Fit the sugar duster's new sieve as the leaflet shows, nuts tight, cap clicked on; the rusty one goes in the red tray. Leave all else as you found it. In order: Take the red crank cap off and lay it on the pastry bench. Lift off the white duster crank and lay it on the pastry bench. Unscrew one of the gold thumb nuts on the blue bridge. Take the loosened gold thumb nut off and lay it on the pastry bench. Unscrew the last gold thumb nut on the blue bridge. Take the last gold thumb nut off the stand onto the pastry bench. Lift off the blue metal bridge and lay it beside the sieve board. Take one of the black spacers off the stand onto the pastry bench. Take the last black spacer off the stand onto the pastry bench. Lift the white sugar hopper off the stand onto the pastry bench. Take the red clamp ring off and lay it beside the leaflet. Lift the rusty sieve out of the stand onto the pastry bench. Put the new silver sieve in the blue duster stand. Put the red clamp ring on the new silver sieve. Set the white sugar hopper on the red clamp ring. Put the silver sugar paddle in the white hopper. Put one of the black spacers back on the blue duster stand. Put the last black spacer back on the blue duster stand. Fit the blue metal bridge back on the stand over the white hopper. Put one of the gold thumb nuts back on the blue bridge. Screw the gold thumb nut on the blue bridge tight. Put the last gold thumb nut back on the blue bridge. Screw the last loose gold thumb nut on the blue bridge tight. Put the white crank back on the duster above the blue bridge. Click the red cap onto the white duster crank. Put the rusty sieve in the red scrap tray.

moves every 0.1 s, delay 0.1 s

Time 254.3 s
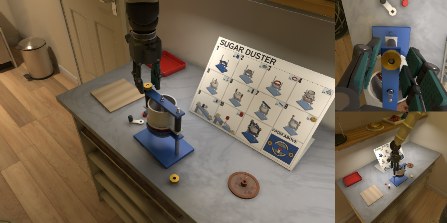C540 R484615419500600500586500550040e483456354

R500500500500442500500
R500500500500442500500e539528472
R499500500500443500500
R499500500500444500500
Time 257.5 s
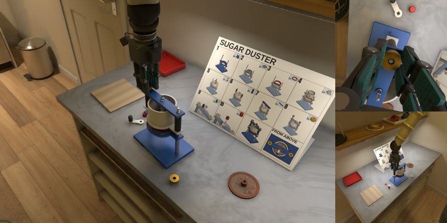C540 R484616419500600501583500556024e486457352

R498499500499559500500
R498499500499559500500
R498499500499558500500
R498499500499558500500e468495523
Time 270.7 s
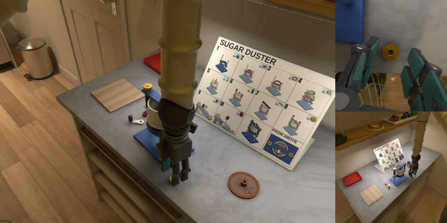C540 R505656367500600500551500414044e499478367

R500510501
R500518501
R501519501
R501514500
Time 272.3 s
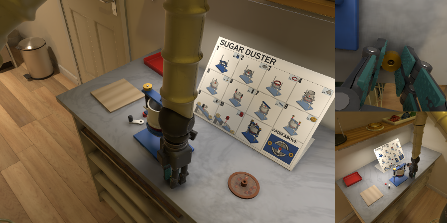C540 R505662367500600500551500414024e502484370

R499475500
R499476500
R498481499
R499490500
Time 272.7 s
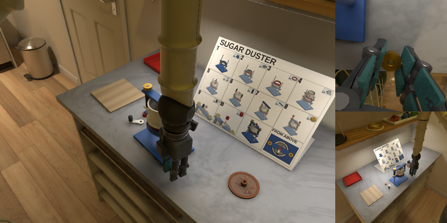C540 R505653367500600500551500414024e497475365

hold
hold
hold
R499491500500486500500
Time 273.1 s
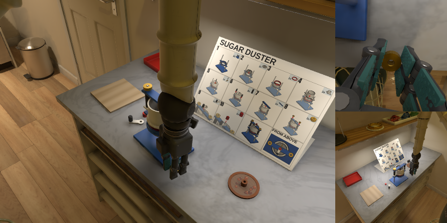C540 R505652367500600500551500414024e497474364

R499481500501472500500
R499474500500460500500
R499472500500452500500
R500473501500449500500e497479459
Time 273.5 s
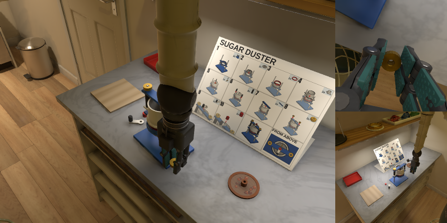C540 R505642367500600500589500455024e493465355

R500475502500449500500e503483451
R500476502500449500500e507488443
R500475503500449500500e510494436
R499476504500449500500e514502432
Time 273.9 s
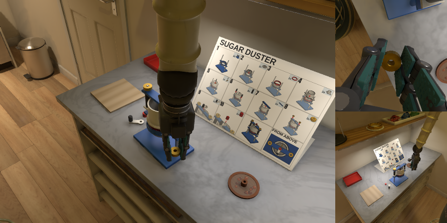C540 R505633368500600500598500522024e494460338

R499478505500449499500e515508435
R500481506500452499500e512510447
R500482507499456500500e501502472
R500483507499459500500e490491497
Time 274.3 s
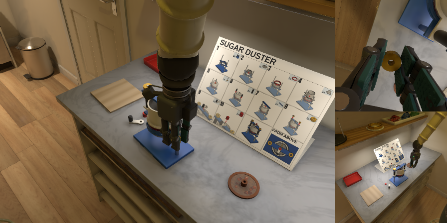C540 R505623370500600501557499582024e499462310

R499483509500459500500e484485508
R499483509500458500500e484485509
R500483510500458500500e485486508
R502484511500458500500e486488508
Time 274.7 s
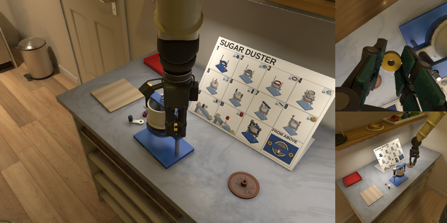C540 R505615374500600500491500600024e492455312

R502485514500454500500e490492505
R501486519500450500500e497498501
R501490524500449500500e510508496
R502496526500449501500e524520490
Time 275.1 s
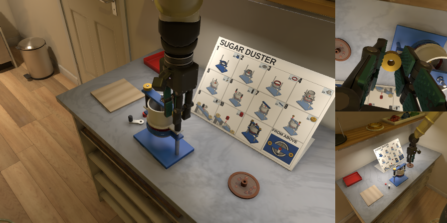C540 R506610381501600500433501575024e490453313

R503501524500456501500e527525489
R503503520501466500500e523523493
R501502513501479500500e515515496
Re506506499
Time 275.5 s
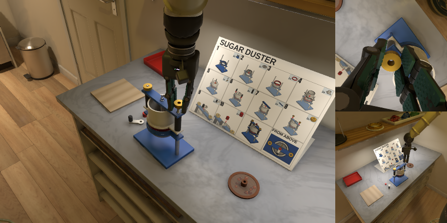C540 R508610391499600500402500522024e501464310

hold
R498499500500500499500
hold
hold
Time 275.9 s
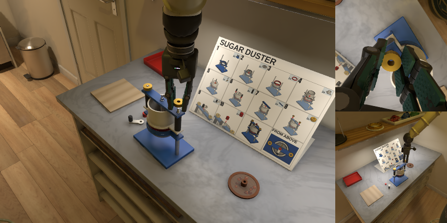C540 R507610391500600500402500521024e501464310

R499501500
R499503500
R499505500
R499506501
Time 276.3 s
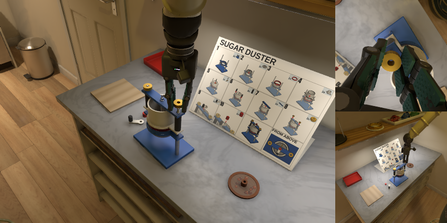C540 R507612391500600500402500521024e501464311

R499506500
R499506500
R499505500
R499504501
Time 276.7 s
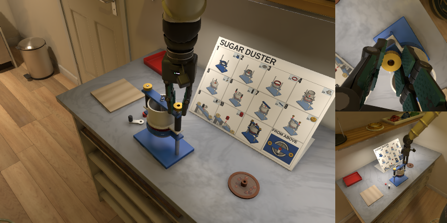C540 R507614391500600500402500521024e502465314

R499503501500515500500
R499501500500539500500
R498499501500554501500
R498499501500558500500
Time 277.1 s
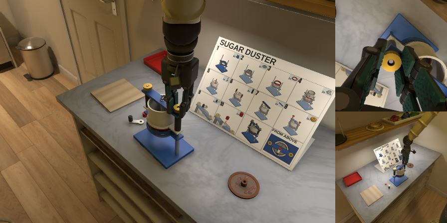C540 R507615391500600500423500564024e496459323

R498499500500559500500
R498499500500559500500
R499499500500559500500
R499499500500559500500
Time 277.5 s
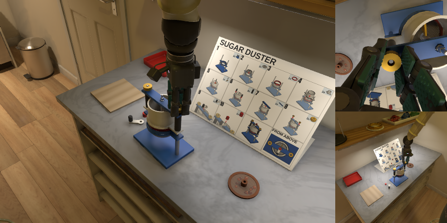C540 R507615391500600500502500600024e483452339

R499499500500558500500
R499499500500558500500
R499499500500558500500
R499499500499559500500
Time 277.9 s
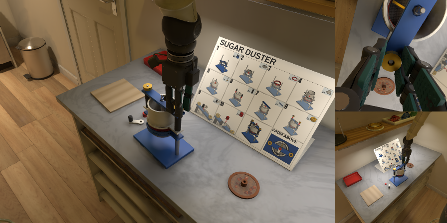C540 R507615391500600501579500562024e473449353

R499499500499558500500e474498532
R499499500500558500500
R499499500499558500500
R499499500499558501500
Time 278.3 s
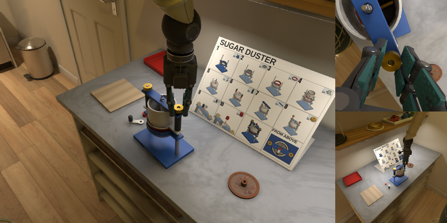C540 R507616391500600500598500478024e463449365

R498499500500558500500e474504533
R498499500500558500500
R498499500499558501500
R498499500499558501500
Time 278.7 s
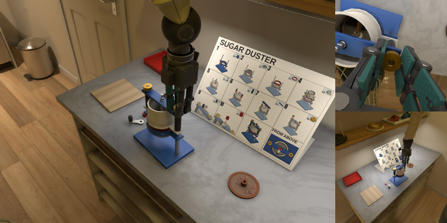C540 R507616391500600501554500416024e456450376

R498499500500558501500
R498499500500558500500e467517539
R498499500500558500500
R498499500500558500500
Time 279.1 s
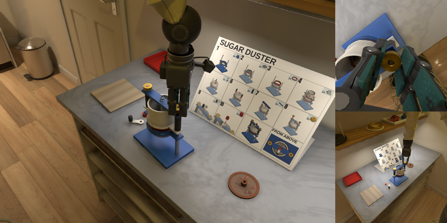C540 R508616391500600500459501409024e440458396

R498499500500558501500
R498499500500558501500e469529537
R498498500500558500500
R498498501499556500500
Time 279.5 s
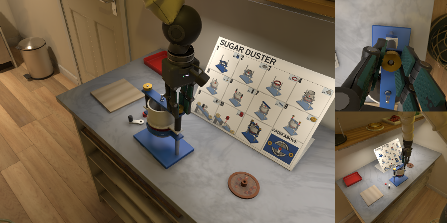C540 R507616391500600501403500474024e428469411

R499498500499554501500
R499498501500554500500e481525522
R499498501500545500500
R499498501500525500500
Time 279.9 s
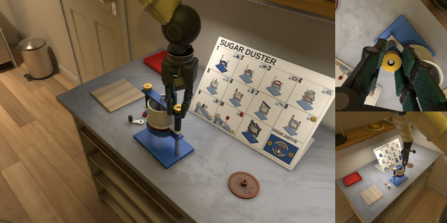C540 R507616391500600500410500543024e422477418

hold
hold
R499498501500499500516
hold
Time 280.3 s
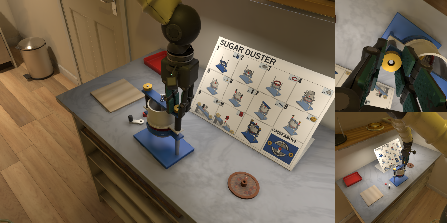C540 R507616391501600500416500555024e420480421

hold
hold
R500500499500498501500
R500500499500482501500e505494495
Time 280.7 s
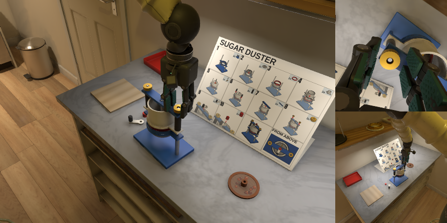C540 R507615392500600500416500554040e419480421

R499500500500461500500
R499499500500448500500e514479482
R499499499500445500500
R500500499500444500500
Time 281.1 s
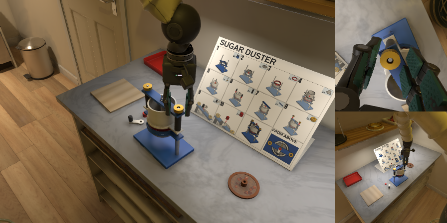C540 R507615391500600500401500487040e426471413

R500500500500443500500e524474472
R500499500500442500500
R499499500500442500500e527476467
R500499500500441500500
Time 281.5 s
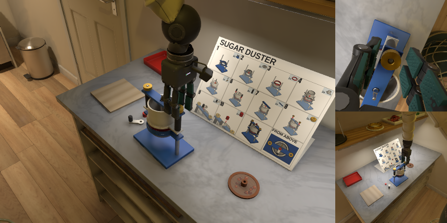C540 R507615391500600500447500415040e437460399

R500500500500442500500
R500500500500442500500e530482464
R500500500500442500500
R500499500500441500500
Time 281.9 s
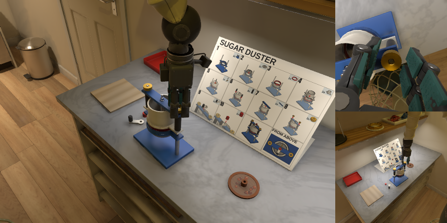C540 R507616391500600500532500405040e450452383

R499499500500442500500
R499499500500442500500e524493469
R499500500500442500500
R499500500500442500500
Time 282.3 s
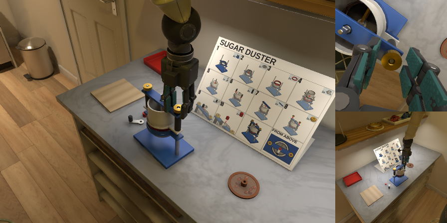C540 R507615391500600500589500455040e458449372

R499500500500443500500
R500499500500443500500e520499474
R500499500500442500500
R499500500500441500500
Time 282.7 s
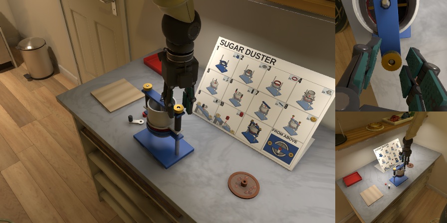C540 R507615391500600500586500551040e471448356

R500500500500443500500
R500499500500442500500
R500499500500442500500e523507470
R499500499500443500500
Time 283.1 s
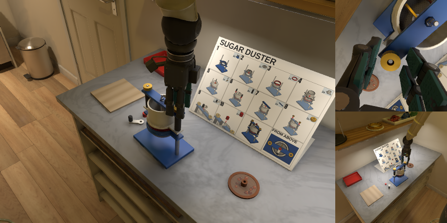C540 R507615391500600500515500599040e481451343

R499500500500442500500
R500500500500442500500
R500500500500442500500
R500500500500442500500e530521462
